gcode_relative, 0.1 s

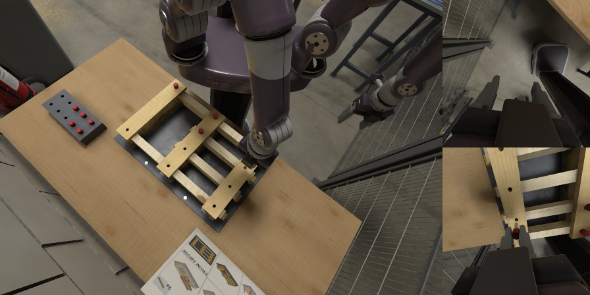R 376 32 181, 0 0 -100, -59 -81 0, 16. L 188 404 156, 0 0 -100, -20 -98 0, 69. Base. Camera 562 -85 768, -36 4 -93, -6 100 7

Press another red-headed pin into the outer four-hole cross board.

T1 G91 G1 X0.0 Y0.0 Z0.0 A0.0 B0.0 C0.0 S0.5
